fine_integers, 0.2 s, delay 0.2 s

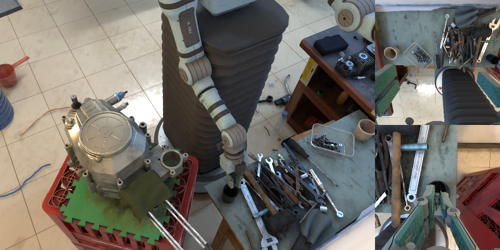R 424 -170 673, 27 0 -96, 0 -100 0, 9. L 552 212 1028, 0 0 -100, 0 -100 0, 120. Camera 731 -604 1740, -46 32 -83, 51 86 5
42377,-17003,67295,31108,-2,4286,882,55227,21213,102799,-31412,4,-1,11998

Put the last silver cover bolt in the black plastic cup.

42397,-17092,66948,31103,-11,4422,750,55205,21213,102814,-31414,4,1,12000
